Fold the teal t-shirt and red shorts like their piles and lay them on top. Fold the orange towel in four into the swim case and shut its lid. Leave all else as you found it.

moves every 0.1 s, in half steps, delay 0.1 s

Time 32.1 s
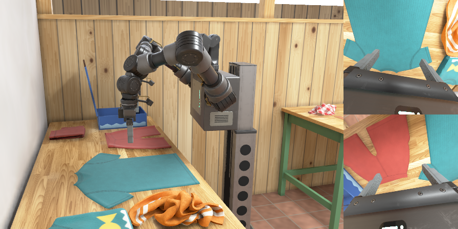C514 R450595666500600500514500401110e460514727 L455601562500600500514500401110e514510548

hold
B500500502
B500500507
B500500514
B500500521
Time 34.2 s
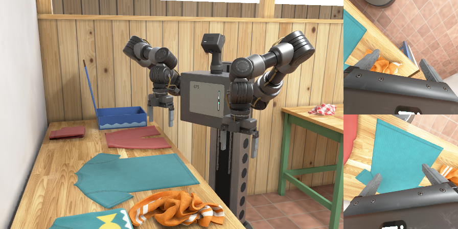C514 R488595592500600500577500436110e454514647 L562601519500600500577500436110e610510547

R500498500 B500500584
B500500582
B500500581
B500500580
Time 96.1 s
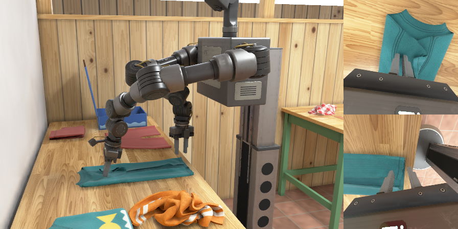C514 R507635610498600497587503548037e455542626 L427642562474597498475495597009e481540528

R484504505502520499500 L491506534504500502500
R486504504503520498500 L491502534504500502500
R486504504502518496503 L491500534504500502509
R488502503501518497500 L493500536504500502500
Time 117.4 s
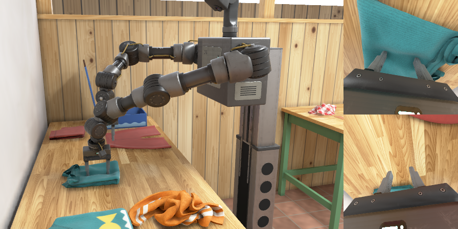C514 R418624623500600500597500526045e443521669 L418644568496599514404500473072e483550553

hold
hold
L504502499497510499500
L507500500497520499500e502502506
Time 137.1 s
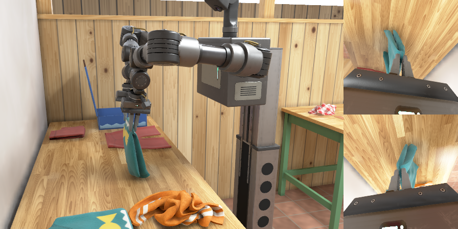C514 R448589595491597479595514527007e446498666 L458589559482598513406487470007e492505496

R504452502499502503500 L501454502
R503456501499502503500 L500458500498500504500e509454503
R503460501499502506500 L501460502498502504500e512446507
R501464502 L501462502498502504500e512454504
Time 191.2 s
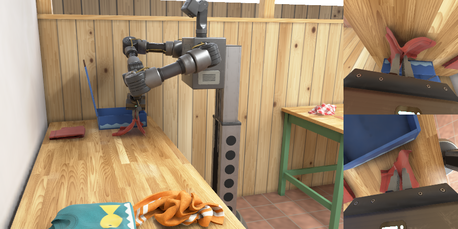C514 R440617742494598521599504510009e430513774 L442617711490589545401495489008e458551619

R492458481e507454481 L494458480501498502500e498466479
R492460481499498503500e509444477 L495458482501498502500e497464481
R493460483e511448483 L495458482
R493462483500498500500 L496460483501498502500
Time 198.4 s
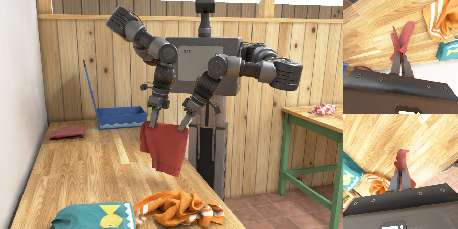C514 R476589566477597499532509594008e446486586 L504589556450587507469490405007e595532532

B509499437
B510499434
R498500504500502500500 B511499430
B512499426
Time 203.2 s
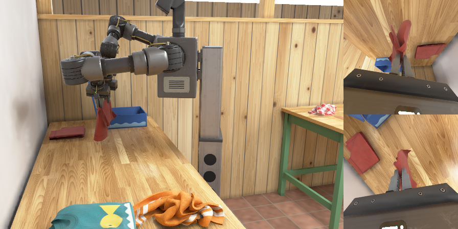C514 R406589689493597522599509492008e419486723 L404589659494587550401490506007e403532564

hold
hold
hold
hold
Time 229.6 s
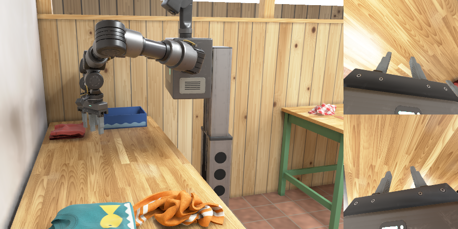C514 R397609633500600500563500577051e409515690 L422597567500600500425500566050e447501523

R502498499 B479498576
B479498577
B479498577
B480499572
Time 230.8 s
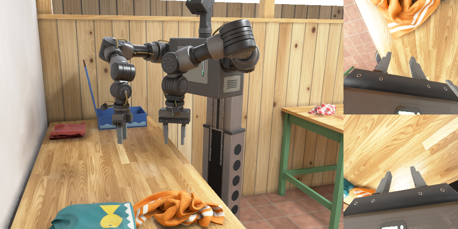C514 R445609576500600500514500599051e426515629 L501597534500600500402500518050e549501509

B500500510
B500500522
L504500499 B500500537
B500500549
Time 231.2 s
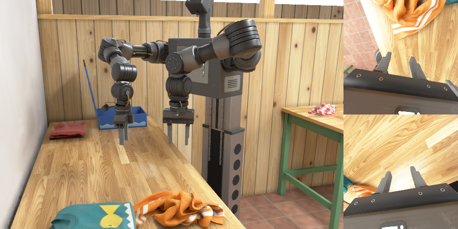C514 R449609570500600500507500600051e428515621 L508597531500600500401500511050e559501509

R508498497 B500500558
L503500498 B500500565
B500500572
B500500573
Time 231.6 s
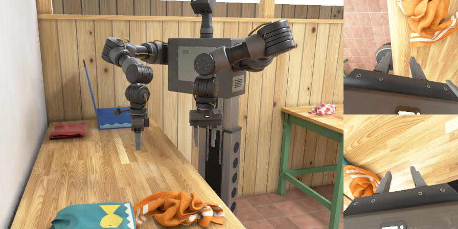C514 R467609555500600500490500600051e435515605 L531597526500600500400500494050e581501513

B500500573
B500500570
B500500563
R498500501 B500500555
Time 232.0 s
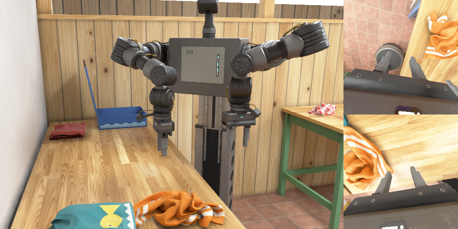C514 R494609539500600500467500594051e453515577 L563597526500600500404500470050e618501527

L497498502 B500500545
B500500533
B500500519
R496500501 L496500501
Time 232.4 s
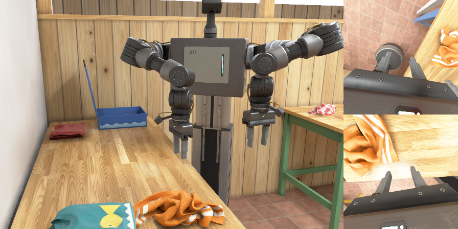C514 R506609534500600500458500591051e462515569 L577597529500600500408500461050e630501534

R494500502
hold
hold
hold
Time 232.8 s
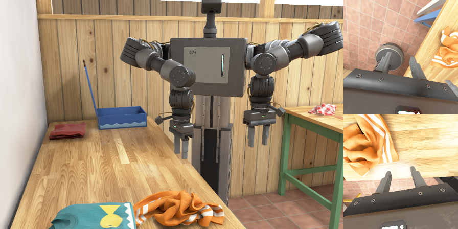C514 R506609534500600500457500590051e462515568 L576597529500600500408500461050e631501535

hold
hold
hold
R499506496500508500500
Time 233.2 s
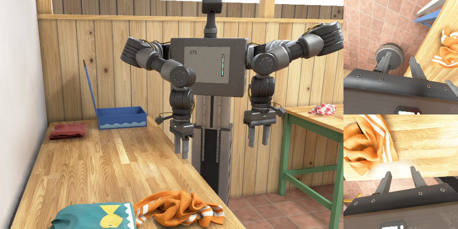C514 R506609534500600500457500590051e462515568 L577597529500600500408500461050e631501535

R500514493500514500503
R502520489500518500500
R501524487500520500500
R500528486500520500495
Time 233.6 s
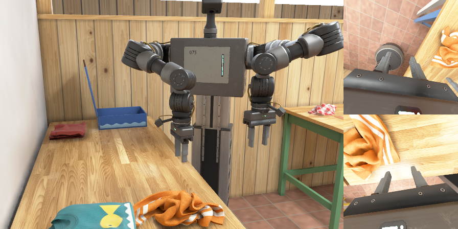C514 R507613532500600500469500595054e464519567 L577597529500600500408500461050e631501535

R499530484500520500500
R501534483500520500500
R502536484500520500500
R500538486500522500500
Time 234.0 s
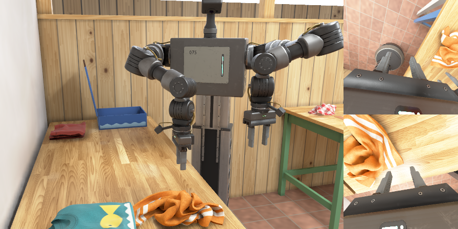C514 R507620528500600501483499598049e467525567 L577597529500600500408500461050e631501535

R500538486500522500500
R501540487498520501500
R501542490498520501503
R499542491497522499500
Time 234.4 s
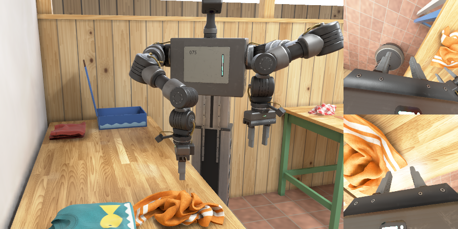C514 R507628526500600500498500600049e471532567 L577597529500600500408500461050e631501535

R500542493499522498500
R501540494500522500495
R501538497500520500500
R499536498500520500500
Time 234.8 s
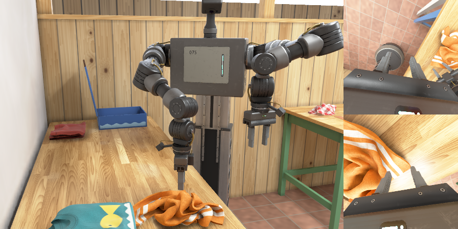C514 R507637524500600500514500599047e474540568 L577597529500600500408500461050e631501535

R501534497500520500500
R501532497498520501500
R500530500498520501500
R500524500500518500500
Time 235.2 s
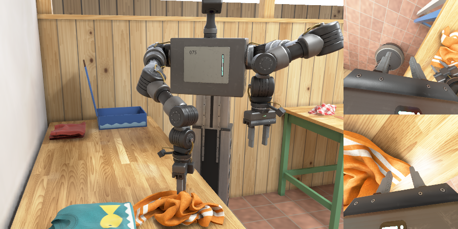C514 R507644524500600500528500596047e477546569 L577597529500600500408500461050e631501535

R500520500500516500503
R500512500500510500500
R498506501500504500497
R498506501500500500496
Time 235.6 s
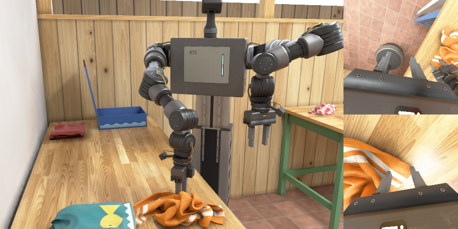C514 R507646524500600500536500593050e479548569 L577597529500600500408500461050e631501535

hold
hold
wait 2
R498506501500500500493
hold
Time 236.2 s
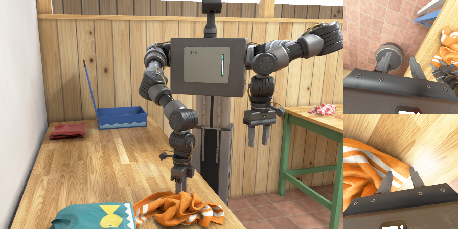C514 R507646524500600500536500593045e478548569 L577597529500600500408500461050e631501535

hold
hold
R499506498500500500492
R498506497
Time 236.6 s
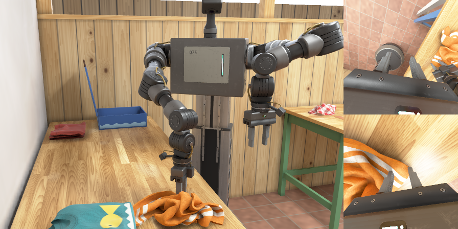C514 R507646524500600500536501593033e478548569 L577597529500600500408500461050e631501535

R498506497502498499492
R497506495
R497506495500500500492
R497506495
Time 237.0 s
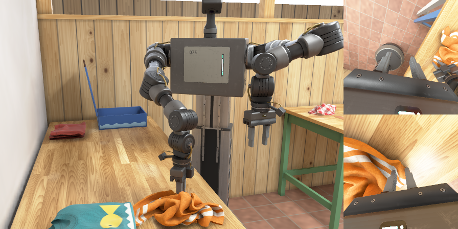C514 R506646523500600500536500593017e479548569 L577597529500600500408500461050e631501535

R498506497500500500493
R497506495
R497506495
R498506494
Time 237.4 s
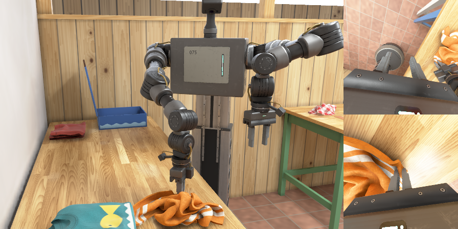C514 R506646522500600500536500593008e481548569 L577597529500600500408500461050e631501535

R498506494
R497506495
hold
hold
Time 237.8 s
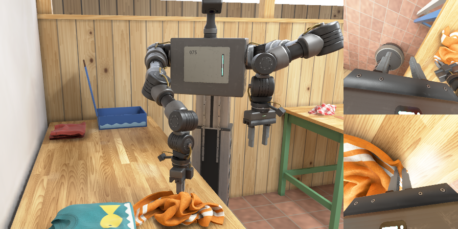C514 R506646521500600500536500593008e482548570 L577597529500600500408500461050e631501535

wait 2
R498498504500494500500
R499490510500488500500
R501484516500486500500
R502478521500486500500
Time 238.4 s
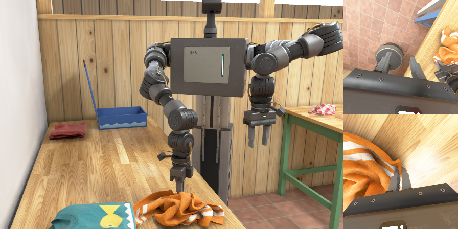C514 R506644523500600500530500595008e478546569 L577597529500600500408500461050e631501535

R502476525500484500500
R500478529500484500495e463474498
R498480533500484500500e461474499
R495482537500486500500
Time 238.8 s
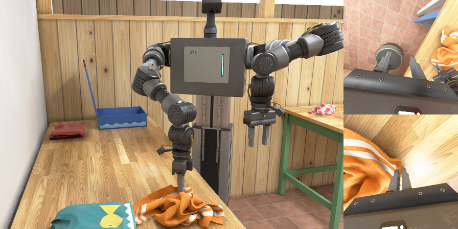C514 R506640528500600499519501598006e470541568 L577597529500600500408500461050e631501535

R495484539502486499500
R493484543502484499500
R492486546500482500500
R490486547500484500500
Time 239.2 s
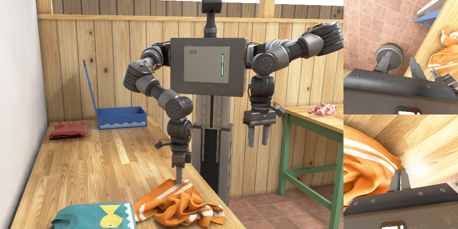C514 R505637536500600500509500600005e463539569 L577597529500600500408500461050e631501535

R490488550503484501500
R488492551503482501500
R486494552500482500500
R482496553500484500500
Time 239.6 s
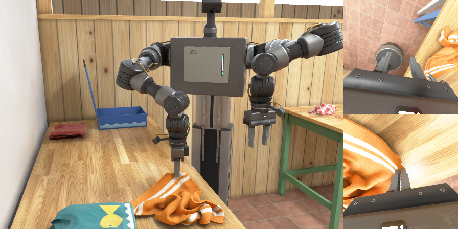C514 R503635546500600500497500600005e456537570 L577597529500600500408500461050e631501535

R479496552500484500500e465488509
R475496553502482499500
R474496551502482499500
R471496550501482502500
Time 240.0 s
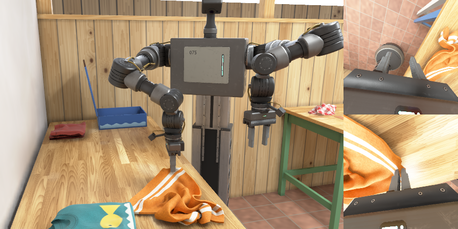C514 R497634558501600500484500599005e446535573 L577597529500600500408500461050e631501535

R470498549501482502500
R470498549500482500500
R469500547500484500500
R469500547502484499500
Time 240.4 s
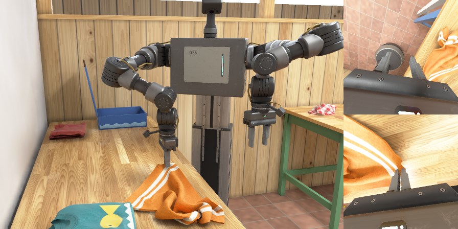C514 R491633568500600499471501596005e438535576 L577597529500600500408500461050e631501535

R469500547502482499500
R469500547500482500500
R470500546501484502500
R469500544501484502500
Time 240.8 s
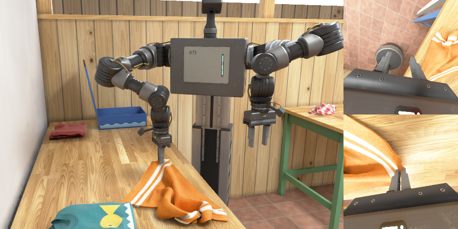C514 R485633577500600500461500592005e432535580 L577597529500600500408500461050e631501535

R470500541500482500500
R469500540500482500500
R469500540502484499500e471496521
R470500539500484500500
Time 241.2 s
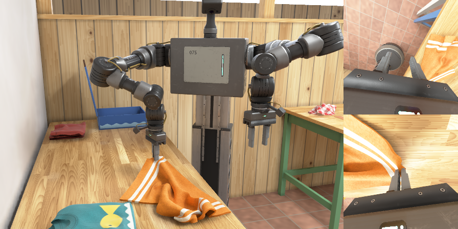C514 R478633587500600500449500586005e424535585 L577597529500600500408500461050e631501535

R473498535500484500500
R474500534500484500500
R475500531500484500500
R475500528500486500500
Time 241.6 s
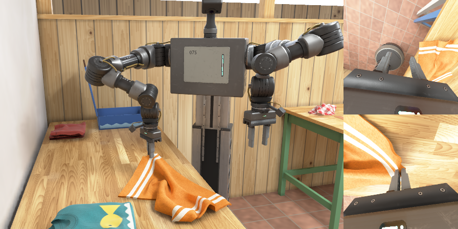C514 R472633594500600500440500580005e418535590 L577597529500600500408500461050e631501535

R476500525501486502500
R479500523501486502500
R483498521500484500500
R485498517500486500500
